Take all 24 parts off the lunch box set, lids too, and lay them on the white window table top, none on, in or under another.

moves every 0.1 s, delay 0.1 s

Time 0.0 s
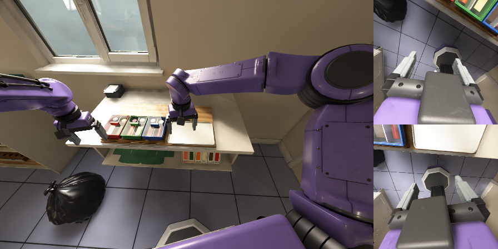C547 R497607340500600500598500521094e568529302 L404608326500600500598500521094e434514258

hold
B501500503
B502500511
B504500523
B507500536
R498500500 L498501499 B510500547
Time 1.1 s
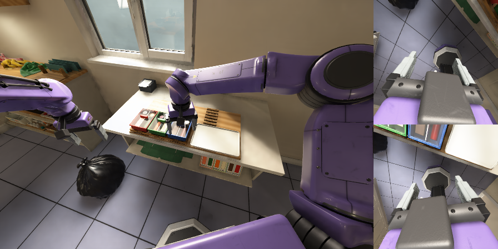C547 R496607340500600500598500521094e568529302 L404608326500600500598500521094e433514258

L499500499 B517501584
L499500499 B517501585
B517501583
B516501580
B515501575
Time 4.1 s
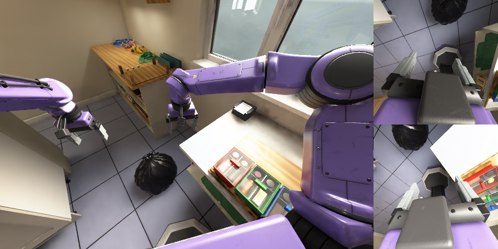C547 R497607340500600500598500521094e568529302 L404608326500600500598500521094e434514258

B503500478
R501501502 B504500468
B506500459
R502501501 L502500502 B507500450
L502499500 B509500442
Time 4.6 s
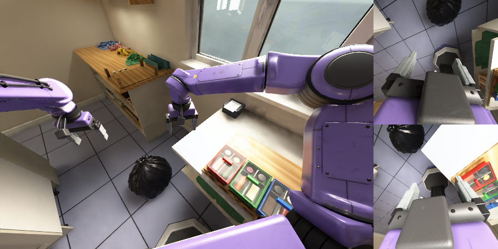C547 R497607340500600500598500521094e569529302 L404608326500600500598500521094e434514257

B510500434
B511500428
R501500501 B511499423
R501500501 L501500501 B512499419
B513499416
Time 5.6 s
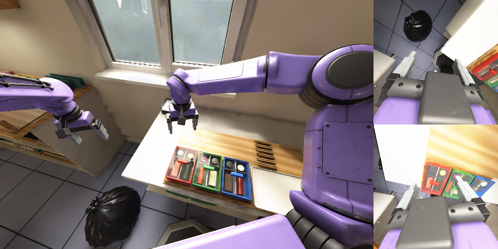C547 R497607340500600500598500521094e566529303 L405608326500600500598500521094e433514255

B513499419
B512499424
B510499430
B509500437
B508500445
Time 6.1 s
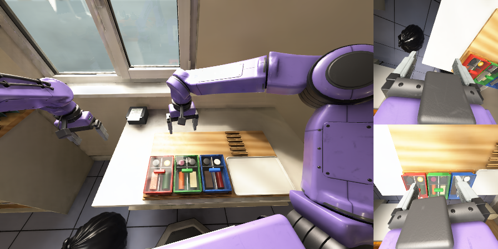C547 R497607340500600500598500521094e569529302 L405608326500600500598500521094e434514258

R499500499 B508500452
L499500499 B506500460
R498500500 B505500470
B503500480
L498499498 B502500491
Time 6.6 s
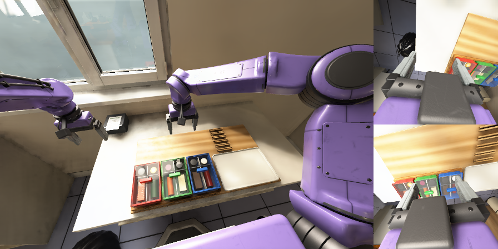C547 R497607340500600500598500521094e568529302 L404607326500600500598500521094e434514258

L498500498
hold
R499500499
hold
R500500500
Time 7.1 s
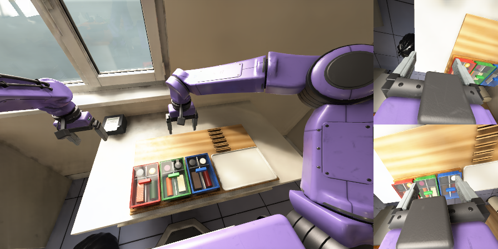C547 R497607340500600500598500521094e569529302 L404608326500600500598500521094e434514258

hold
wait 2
L505505496498499500500e498500500
L514514490495498499500e493500499
L527526480491497498500e486501499
L542536469488496498500e478502497
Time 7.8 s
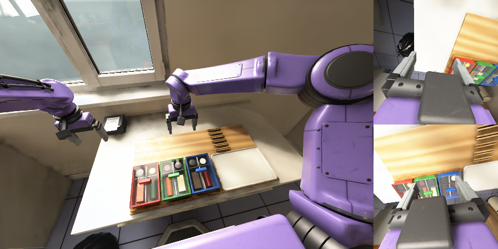C547 R497607340500600500598500521094e568529302 L406610325500600497598500522094e432514258

L556541460487496498500e471503495
L567539454487497500500e465504493
L574532451491500502500e461506492
L577522453496502503500e459508490
L575512459503503503500e459509489
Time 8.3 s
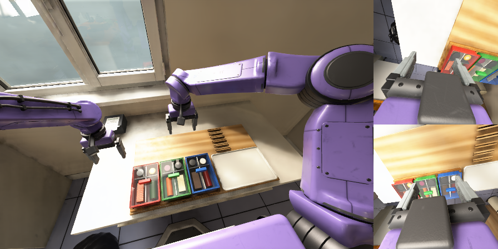C547 R497607340500600500598500521094e568529302 L428624309501598482597504525094e420515255

L569502466509504502500e461510488
L561494474513503500500e464510488
L550490480514503498500e469510489
L538490487513502497500e476508491
L524492492509501497500e484506494
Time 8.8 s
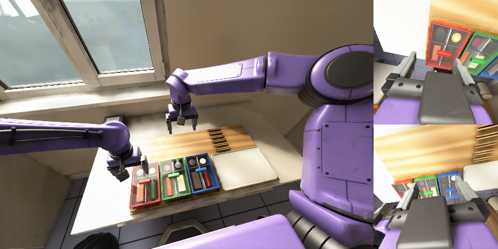C547 R497607340500600500598500521094e568529302 L452624298498600494598503521094e408519251

Le491504497
L505498498502500499500
hold
hold
hold
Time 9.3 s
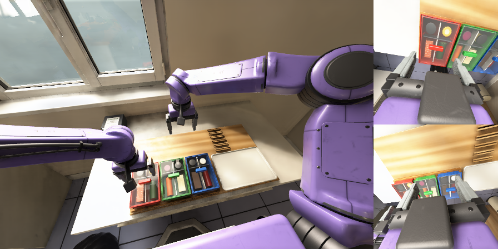C547 R497607340500600500598500521094e568529302 L457623296500600500598500521094e406519250

hold
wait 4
L501510500500500500474
L501521500
L501532500500501500500e508508522
L500537501e509510525
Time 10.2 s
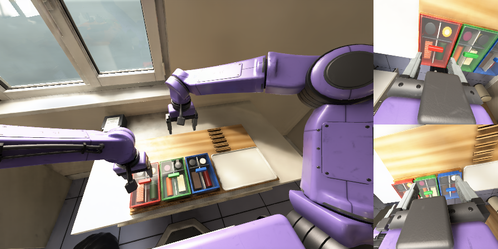C547 R497607340500600500598500521094e568529302 L457629296500600500598500520068e407520254

L500538500e509511526
L500535500
L500530499
L501523500
L501515500
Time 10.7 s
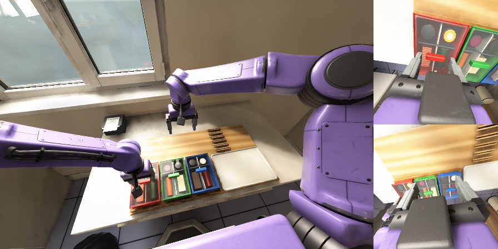C547 R497607340500600500598500521094e568529302 L457640296500600500598500520068e411524263

hold
L500503500
hold
hold
L500500500500500500460
L500500500500500500460
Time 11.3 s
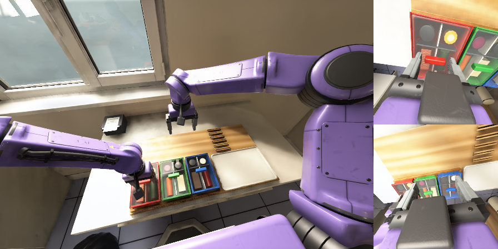C547 R497607340500600500598500521094e568529302 L457642296500600500598500520068e412524264

L500500500500498500460
L500500500500496500490
L500500500500496500490
L500499501500497500490
L501498501500500500500
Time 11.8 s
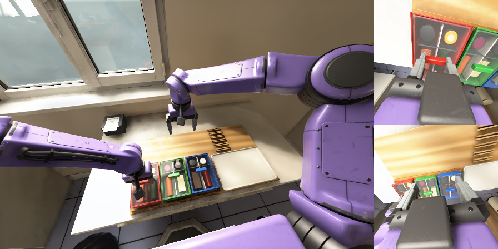C547 R497607340500600500598500521094e569529302 L457642296500600500598500522049e413524264

L501496500500502500500
hold
hold
hold
hold
R505504492500500500474 L500492500
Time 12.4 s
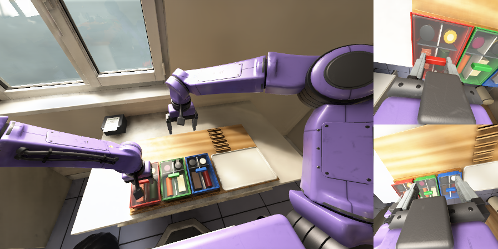C547 R497607340500600500598500521094e568529302 L457641296500600500598500520049e412524263

R510509485 L499483500
R516514477 L496472499e484494478
R519517472 L489467497500503500500
R521519469 L474470493500513500500
R522520468 L459477490500525500500
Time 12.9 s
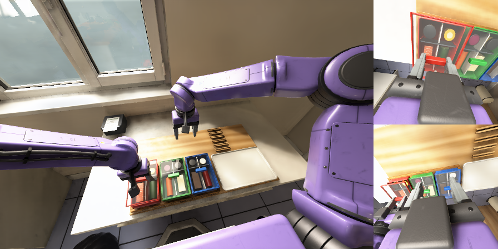C547 R502611332500600500598500521068e574529300 L454632296500600500599500517049e406522255

R522520468 L449486488500537500500e441524455
R522520468 L446493486499546500500e440534455
R521519468 L447498486499550501500e443541455
R522520468 L449501487500552501500
R522520468 L452505488500553501500
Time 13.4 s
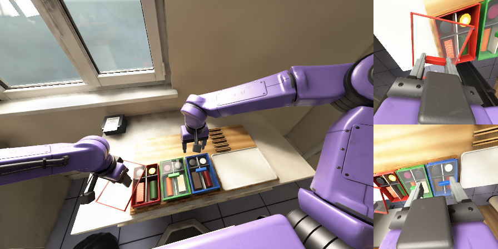C547 R510619320500600500598500521068e584529298 L435629291501600500593499463049e384534238

R522520468e517499492 L454510488500554501500e459560457
R520518471 L456518488500554501500e461577459
R518516474 L458528489500553501500e465593459
R512513482 L463543491500551501500e476588467
R507510490 L469554493500546502500e487567478
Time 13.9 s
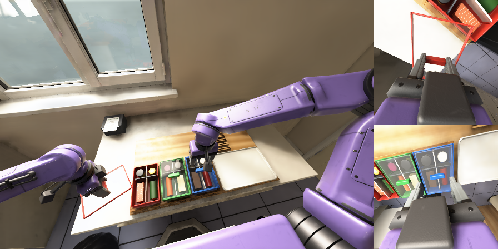C547 R518626310500600500598500521068e589529295 L419636287502600500547499412049e369562222

R503507496 L479558495500533502500e495535493
R502506499 L488554496e499508506
L495544498e500494513
L498533498e501491515
L499520499
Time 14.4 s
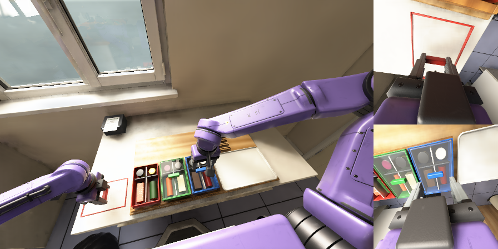C547 R518628309500600500598500521068e589530295 L414655286500600500521500402049e368569223

hold
R500500500500501500500 L500504500
L500501500500501500500
hold
hold
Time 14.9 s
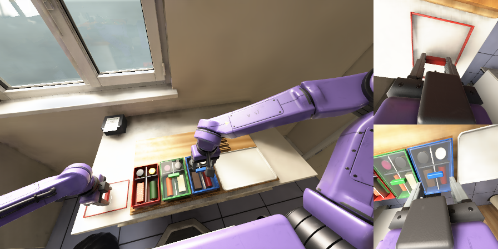C547 R518628309500600500598500520068e589530295 L414657286500600500520500402049e368568224

L500500500
R500501500 L500500500500500500519
R499507500
R499516500 L501498500
R499524500500499500500 L501491500
R499528501 L501482500
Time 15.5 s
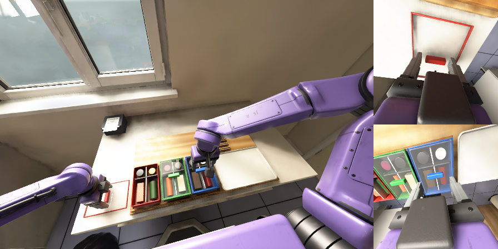C547 R518631309500600500598500520068e587531297 L414657286500600500520500402068e368568224

R500527501 L500468500
R500524500 L500458500
R500520499 L500455500e499518481
R500516499 L500460499e500517486
L500473499
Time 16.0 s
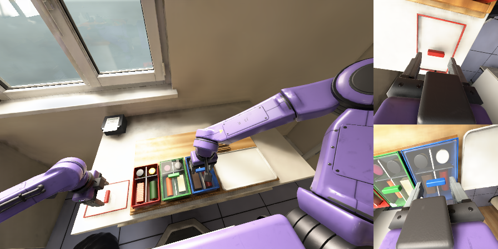C547 R518641309500600500598500521068e584534302 L414643286500600500520500402068e368573217

R500506500
hold
hold
hold
hold
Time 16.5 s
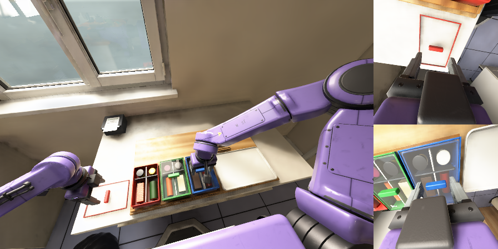C547 R518642309500600500598500521068e583534303 L414639286500600500520500402068e368574216

R501500500500500500460
R501500500500500500460
R501500500500502500460
R500500500500504500490
R500500500500504500490
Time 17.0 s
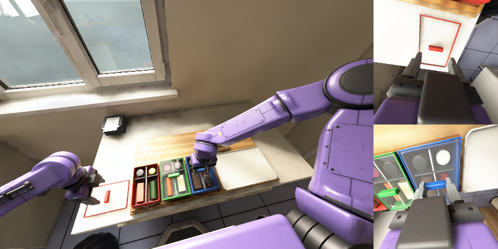C547 R518642309500600500598500520049e583534302 L414639286500600500520500402068e368574216

R500499500500503500490
R500498500500500500500
R500496500500498500500
hold
hold
hold
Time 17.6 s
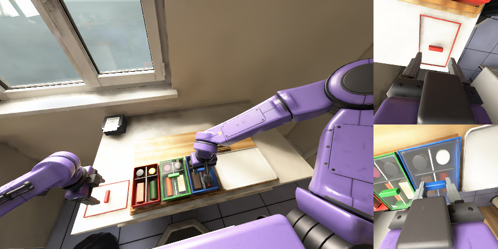C547 R518642309500600500598500520049e583534302 L414639286500600500520500402068e368574216

R500500500500499500500
hold
hold
R500491500
R500481500
R500466500
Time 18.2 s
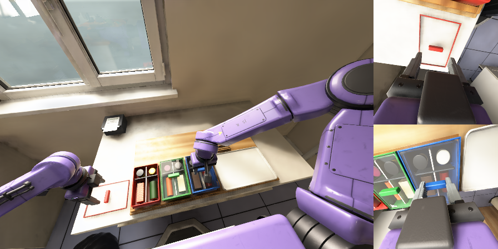C547 R518640309500600500598500521049e584534301 L414639286500600500520500402068e368574216

R500456500
R500454500e516485477
R500459500
R500472499
hold
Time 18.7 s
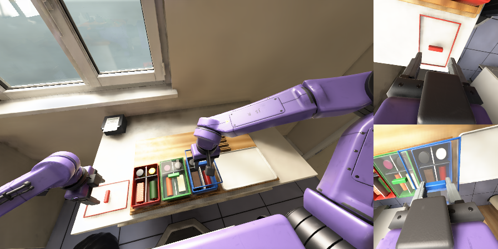C547 R518624309500600500598500521049e590529294 L414639286500600500520500402068e368574216

hold
R500498500
hold
hold
R499500511505499502500
R498501525510498504500
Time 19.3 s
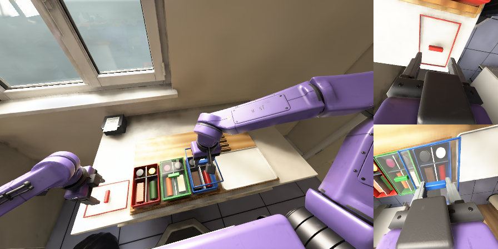C547 R518623309500600501598500521049e591528293 L414639286500600500520500402068e368574216

R496500548519496507500
R494497568527493510500 L502499501
R492491583535489513500 L511498503500496500500
R492483591539484514500 L522496505500491500500
R493475590541478514500 L534494508500484500500
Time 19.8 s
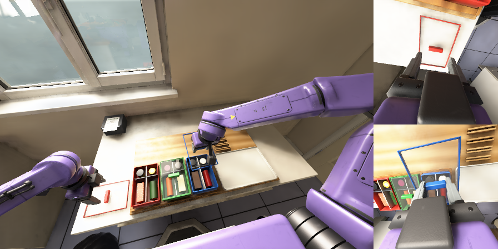C547 R516622333486594532595504531049e593529292 L416639286500600500523500403068e368569219

R496471583540471512500 L544492510500479500500
R503471569537464508500e533518490 L549491511500474500500
R511476554533459503500e534517486 L550491511500472500500
R518486534524463498500 L542493509500474499500
R522495518516469495500 L533495506500479499500
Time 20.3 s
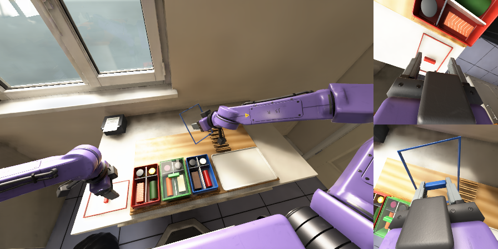C547 R517612359454569556569488571049e603534288 L433636290499600499554500416068e376547239

R523502507510476493500e483470482 L524496504501484499500
R523504503507480492500e447447482 L518497503501486499500
R525504503506482491500e428443484 L517497503501487499500
R539510500505480487500e423451487 L521496505500483499500
R557518495502476482500 L529495507500478499500
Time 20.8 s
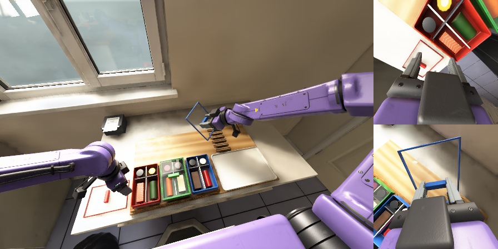C547 R526614361447569550548476584049e588519283 L441635292499600500568500427068e382541247

R574526489499474477500 L536493509500473499500e530478528
R585530485495476475500 L541493509500470500500e535477529
R588531481493479475500 L542492509500468500500e538477528
R588529479492483476500 L542493509500468500500e541478527
R589526477491485476500 L542492509500467499500
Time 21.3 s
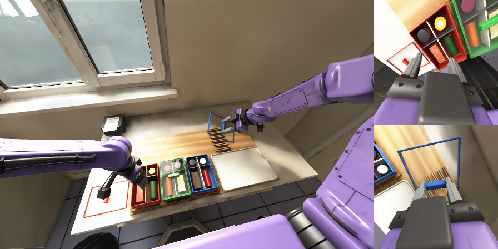C547 R555624356458585532512470595049e573515283 L455632295499600500590501457068e395532257

R592525475490487477500 L544492510500468499500
R593523474490489478500e494511518 L546492510500468499500
R591521473490490480500e498512519 L549492511501468500500
R590520471490492482500e502514519 L551491511501469500500
R589518469489493483500e512515517 L552491511501472500500
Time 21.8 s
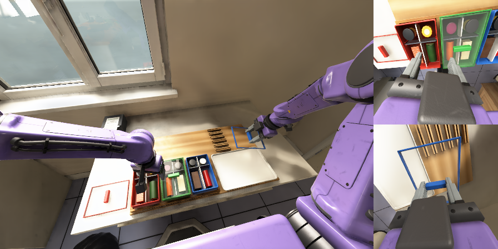C547 R590633347479596516491482598049e571518289 L472629299499600500600501498068e414524265

R588516467490494484500e518516514 L549491510500478499500
R586515466490494486500e522516513 L543493509500484499500
R582514466491495488500e525517511 L531496507
R577514466493496490500e527517510 L518500504
R566512470494497492500 L507503502
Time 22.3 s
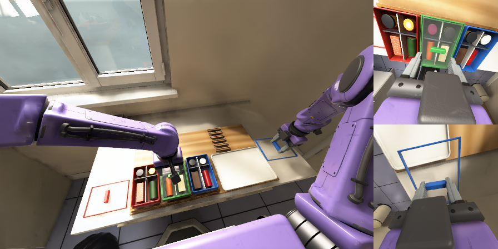C547 R622638335495600503482496598049e579524294 L487627302499600500598501520068e428522269

R554511474 L502504500
R536508482
R521505489499500498500
R509503495
hold
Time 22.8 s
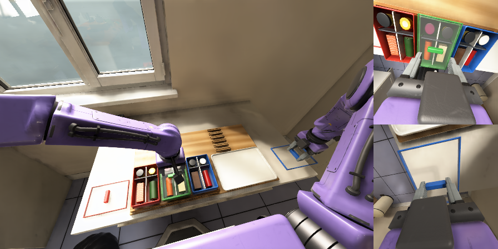C547 R636641328500600500480500598049e586527295 L488628303500600500598500520068e429523270

hold
hold
R500511500 L500508500
R500522500 L499516501
R500535501 L499525501
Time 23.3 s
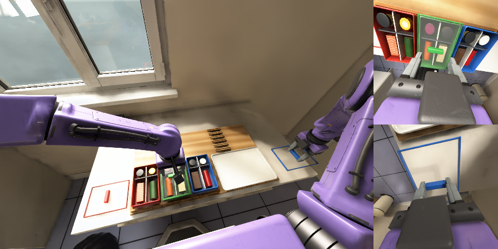C547 R636645328500600500480500598049e587529296 L488630303500600500598500520068e430523270

R500540501 L499529501e508512513
R499538501 L500528500
R500530500 L499524500
R499519499 L499520499
L499516500
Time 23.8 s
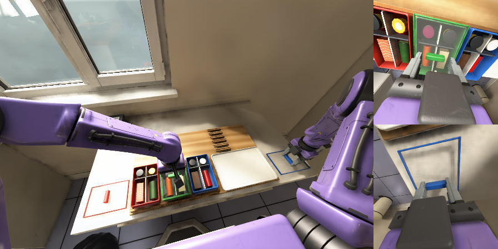C547 R636656328500600500480500598049e592536299 L487639303500600500598500520068e433527274

L500511499
L500506500
hold
hold
hold
R500500500500500500519 L500500500500500500460
